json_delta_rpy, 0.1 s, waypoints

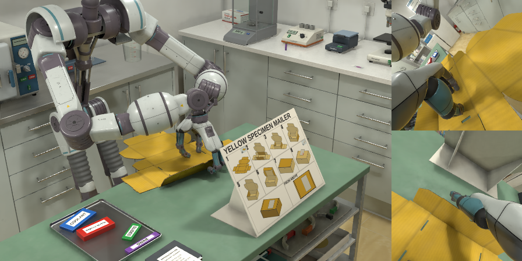R 706 5 918, -35 1 -94, 93 -16 -34, 0, tips 83 118 99, 33 101 130, 6 106 138. L 590 52 905, 26 -5 -97, 17 99 -1, 40, tips 21 -27 153, 29 -87 154, 5 -89 154. Base. Camera 1962 -1328 1905, -63 65 -42, 72 69 -2

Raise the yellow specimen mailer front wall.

{"right": {"position": {"x": -16.7, "y": -0.9, "z": 14.8}, "rotation": {"roll": -0.1, "pitch": 0.1, "yaw": 0.1}, "thumb": {"thumb_x": -1.3, "thumb_y": 0.5, "thumb_z": -0.7}, "index": {"index_x": 0.0, "index_y": -0.3, "index_z": -0.9}, "middle": {"middle_x": 0.0, "middle_y": -0.1, "middle_z": -0.1}}, "left": {"position": {"x": 0.1, "y": 0.7, "z": -4.8}, "rotation": {"roll": 0.9, "pitch": 0.2, "yaw": 0.1}, "thumb": {"thumb_x": -0.5, "thumb_y": 0.4, "thumb_z": 0.0}, "index": {"index_x": 1.0, "index_y": -3.0, "index_z": 1.0}, "middle": {"middle_x": 0.0, "middle_y": -0.2, "middle_z": 0.1}}, "base": {"forward": 0.1, "left": 0.1, "turn_left": 0.0}}
